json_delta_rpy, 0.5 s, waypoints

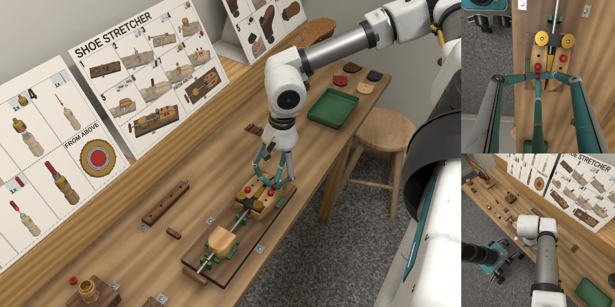R 346 -378 72, 0 0 -100, 87 -48 0, 9, tips 0 -12 199, 9 5 199, -9 5 199. Base. Camera 105 273 835, 36 -63 -69, -87 -50 0

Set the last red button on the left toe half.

{"arm": {"position": {"x": 0.2, "y": 0.4, "z": 19.0}, "rotation": {"roll": 0.1, "pitch": 0.0, "yaw": 0.0}, "grip": 0.16, "thumb": {"thumb_x": 0.0, "thumb_y": -9.3, "thumb_z": 0.0}, "index": {"index_x": 8.9, "index_y": 5.7, "index_z": -0.5}, "middle": {"middle_x": -9.3, "middle_y": 5.1, "middle_z": 0.5}}, "base": {"forward": 0.1, "left": -0.1, "turn_left": 0.0}}
